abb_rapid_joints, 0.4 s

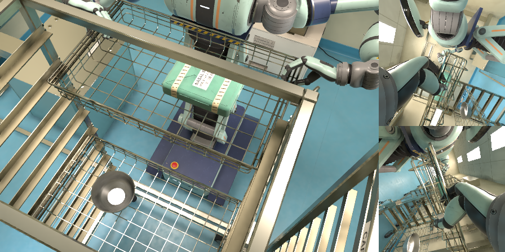R joints -1 48 43 134 -54 89 113, 323 -286 1224, 51 45 -73, -25 89 37, 51, tips 15 15 124, 21 82 125, 4 79 125, -13 80 122. L joints 78 123 -77 129 -8 73 56, 259 331 1238, 46 -57 -68, 34 82 -47, 1, tips 15 -40 123, 22 -58 124, 4 -54 124, -12 -57 120. Torso joints 511. Camera 938 327 2044, -45 -21 -87, -42 91 0
T_ROB_R: MoveAbsJ [-1.4,48.1,43.5,133.8,-54.1,89.0,113.2], vmax, fine, tool0;
T_ROB_R: g_MoveTo 50.6;
T_ROB_R: Set_thumb [14.6,15.0,124.0];
T_ROB_R: Set_index [20.8,82.0,125.0];
T_ROB_R: Set_middle [3.9,79.1,125.2];
T_ROB_R: Set_ring [-12.6,79.6,121.5];
T_ROB_L: MoveAbsJ [78.2,123.2,-77.4,129.1,-8.3,73.4,55.5], vmax, fine, tool0;
T_ROB_L: g_MoveTo 1.2;
T_ROB_L: Set_thumb [15.1,-39.9,123.3];
T_ROB_L: Set_index [21.6,-58.3,123.7];
T_ROB_L: Set_middle [4.3,-54.1,124.5];
T_ROB_L: Set_ring [-12.3,-57.1,120.4];
Set_torso [511.1];

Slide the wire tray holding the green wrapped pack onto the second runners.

T_ROB_R: MoveAbsJ [-3.2,46.7,47.4,135.8,-52.0,90.8,114.5], vmax, fine, tool0;
T_ROB_R: g_MoveTo 50.0;
T_ROB_R: Set_thumb [14.7,14.6,124.0];
T_ROB_R: Set_index [20.8,79.5,125.0];
T_ROB_R: Set_middle [3.9,79.3,124.9];
T_ROB_R: Set_ring [-12.8,79.3,121.1];
T_ROB_L: MoveAbsJ [78.7,123.1,-78.0,128.6,-7.1,74.3,54.7], vmax, fine, tool0;
T_ROB_L: g_MoveTo 0.0;
T_ROB_L: Set_thumb [18.1,-78.9,99.3];
T_ROB_L: Set_index [20.6,-46.5,119.7];
T_ROB_L: Set_middle [5.3,-35.1,111.5];
T_ROB_L: Set_ring [-10.9,-47.1,116.4];
